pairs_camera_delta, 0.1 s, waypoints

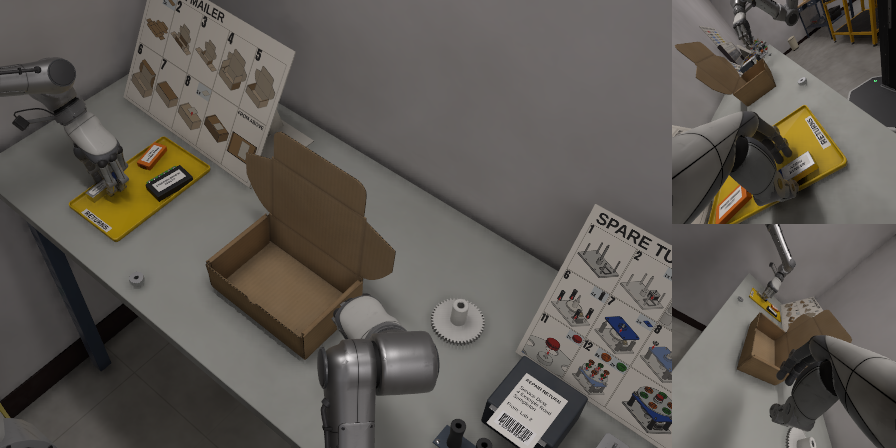R 39 184 1200, 10 43 90, -48 -77 43, 36, tips 14 25 134, 26 76 135, 7 77 135, -11 44 71. L -469 -84 1612, 2 65 76, -81 -43 40, 32, tips 14 -24 135, 26 -73 135, 7 -73 135, -11 -43 71. Base. Camera 1202, 0 -65 -76

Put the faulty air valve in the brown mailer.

R: position x=+0 y=-1 z=+0 rotation rx=-0.1 ry=+0.0 rz=+0.0 thumb thumb_x=+0 thumb_y=+0 thumb_z=+0 index index_x=+0 index_y=+0 index_z=+0 middle middle_x=+0 middle_y=+0 middle_z=+0 ring ring_x=+0 ring_y=+0 ring_z=+0 | L: position x=+3 y=+8 z=+5 rotation rx=-0.3 ry=+0.7 rz=+0.3 grip=-14 thumb thumb_x=+2 thumb_y=-9 thumb_z=-1 index index_x=-1 index_y=+1 index_z=+0 middle middle_x=+0 middle_y=+0 middle_z=+0 ring ring_x=+0 ring_y=-1 ring_z=-1 | base forward=+0 left=+0 turn_left=-0.1
